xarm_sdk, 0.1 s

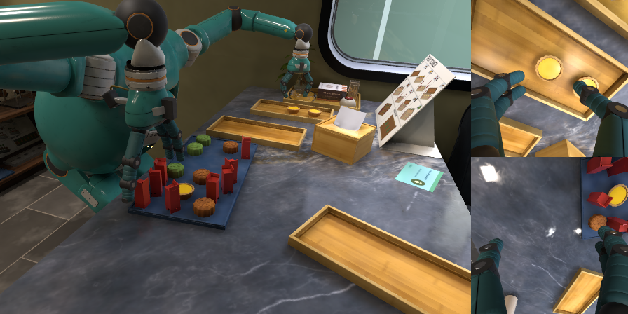R 382 -419 187, 0 0 -100, 0 100 0, 126, tips 0 -75 146, 12 74 147, -12 74 147. L 472 505 90, 0 0 -100, 90 44 0, 67, tips 0 42 145, 12 -42 146, -12 -42 146. Base. Camera 667 -840 472, -28 84 -46, 94 33 4
right.set_servo_cartesian([382.1, -419.1, 187.2, -180.0, 0.0, 180.0])
right.set_gripper_position(850)
right.move_thumb(0.0, -74.9, 145.6)
right.move_index(11.5, 73.6, 146.7)
right.move_middle(-11.5, 73.6, 146.7)
left.set_servo_cartesian([471.6, 504.9, 89.5, 179.9, 0.2, 116.1])
left.set_gripper_position(450)
left.move_thumb(0.0, 42.0, 145.2)
left.move_index(11.5, -41.7, 146.3)
left.move_middle(-11.5, -41.9, 146.4)
base.move(0.0, 0.0, 0.0)

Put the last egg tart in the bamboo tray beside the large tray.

right.set_servo_cartesian([382.2, -419.1, 187.1, -180.0, 0.0, 180.0])
left.set_servo_cartesian([464.1, 481.5, 123.5, 179.9, 0.2, 113.6])
left.set_gripper_position(447)
left.move_thumb(0.0, 42.2, 145.2)
left.move_index(11.5, -41.1, 146.3)
left.move_middle(-11.5, -41.4, 146.4)
base.move(-0.1, -0.1, 0.0)
